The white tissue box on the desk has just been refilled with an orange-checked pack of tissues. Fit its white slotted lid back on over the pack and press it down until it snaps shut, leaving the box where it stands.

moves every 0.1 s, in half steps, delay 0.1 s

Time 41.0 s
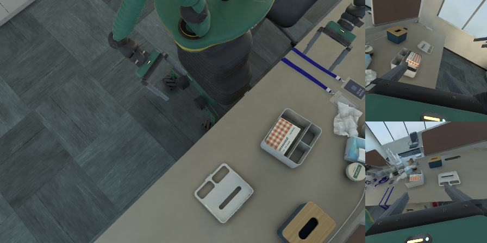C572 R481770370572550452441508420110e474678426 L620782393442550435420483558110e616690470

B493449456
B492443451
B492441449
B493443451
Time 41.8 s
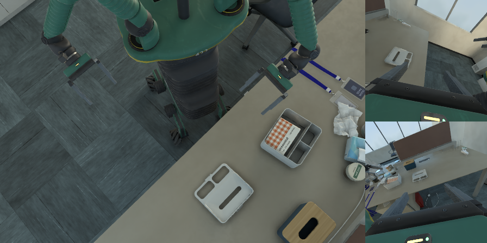C572 R411772367558550436423509437110e424678424 L551782355429552452437484576110e572690431

B502492492
B508486485
B515473473
B521461462
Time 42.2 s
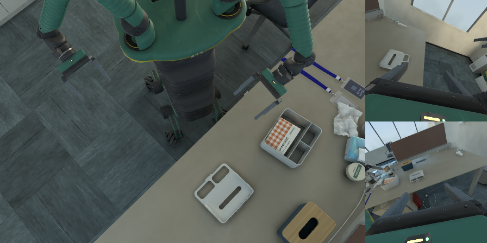C572 R406769368554550432419507441110e417678422 L546782348426550455441483579110e565690422

B525452453
B527447448
B527448447
B526452450
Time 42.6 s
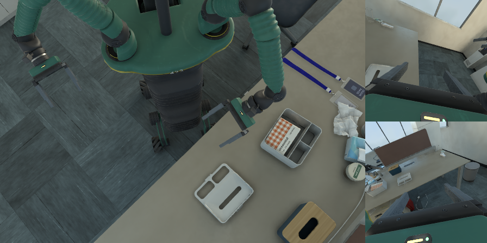C572 R371772361544550425412509454110e393679416 L506782321420551468454483587110e540690393

B522459457
B517469467
B511482479
hold
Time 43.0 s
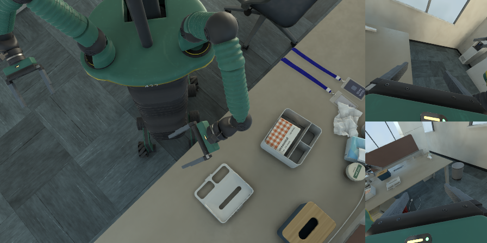C572 R350772362536550421407509463110e380678414 L480782308418552476463483591110e522690376

hold
hold
hold
hold
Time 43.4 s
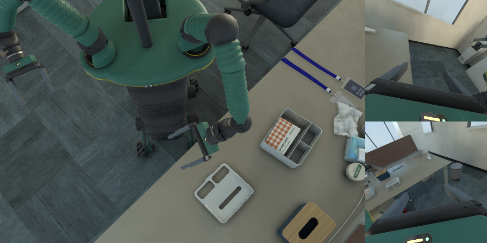C572 R353771363535550421407508464110e380678414 L483782309417550476463483591110e523690376

hold
hold
hold
hold
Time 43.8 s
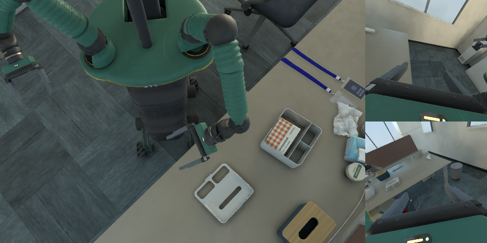C572 R351771362536550421407509463110e379678414 L481782309417551476463483591110e522690376

hold
L523522494501496494469
L546550486502490488500
L563572479503486481500
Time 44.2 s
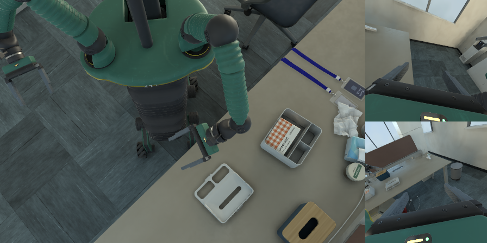C572 R351771362536550421407509464110e379678414 L486787307420555474460484590090e523691374

L574580476504484480500
L578584473505484478500
L579586474503482477500
L579586474503482477500
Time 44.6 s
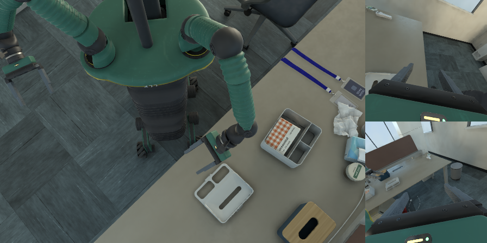C572 R352771362536550421407509464110e379678414 L501805301433566468448488585079e527698368

L579584474503484477500
L579584474503484477500
L579584474502484479500
L581582475503486481500
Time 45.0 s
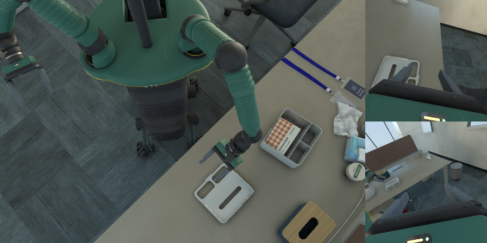C572 R351771362536550421407509464110e379678414 L519825295448577463437495577079e531708361

L582578474502488483500
L582572474502490488500
L578566476500492491500
L565554480499494493500
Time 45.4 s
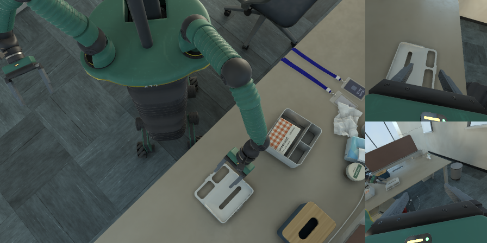C572 R352771362536550421407509464110e379678414 L534839290456581462433498574079e536721355

L549538485
L528518490
hold
hold
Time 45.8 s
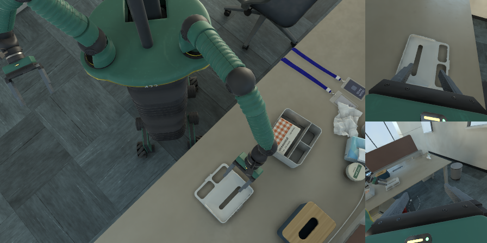C572 R352771362536550421407509464110e379678414 L540844287458582461432500573079e539728354

hold
hold
hold
L499494502
hold
